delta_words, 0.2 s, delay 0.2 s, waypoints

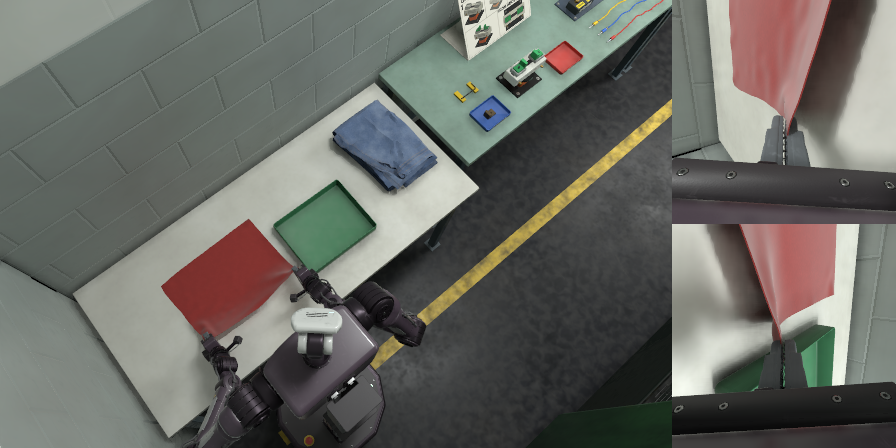R -138 2123 628, -49 63 60, -40 -78 48, 2. L -465 2133 369, -49 63 61, 40 78 -48, 2. Base. Camera 2206, 1 93 36, 100 -1 0

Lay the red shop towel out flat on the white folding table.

R right 42 down 43 near 56 tipnear 1 cw 1 tipright 1 close 1 L right 40 down 42 near 51 tipnear 1 close 2 B500501500
